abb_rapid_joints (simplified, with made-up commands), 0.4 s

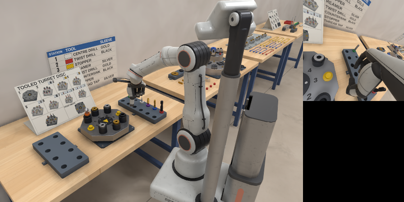R joints 24 2 121 -48 36 58, 536 -265 123, 5 4 -100, 48 -88 -1, 22, tips 24 36 155, 24 97 157, 9 62 105, -14 57 93, -30 56 84. Torso joints 449. Base. Camera -132 803 855, 39 -78 -50, -89 -45 1
MoveAbsJ [23.9,1.5,121.0,-47.6,36.2,57.7], v10, fine, tool0;
g_MoveTo 21.9;
Set_thumb [24.0,36.2,154.7];
Set_index [23.9,97.2,156.7];
Set_middle [8.9,61.7,105.1];
Set_ring [-13.9,57.0,93.5];
Set_little [-29.9,55.7,84.3];
Set_torso [448.9];
Set_base [0.0,0.0,0.0];

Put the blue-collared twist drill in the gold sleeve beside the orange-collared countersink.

MoveAbsJ [34.7,0.9,122.4,-45.1,32.7,49.4], v300, fine, tool0;
Set_thumb [23.4,36.4,154.7];
Set_index [23.8,97.1,156.7];
Set_middle [8.9,61.7,105.3];
Set_ring [-14.1,57.2,92.9];
Set_little [-30.0,55.8,83.8];
Set_base [-0.1,-0.2,0.0];
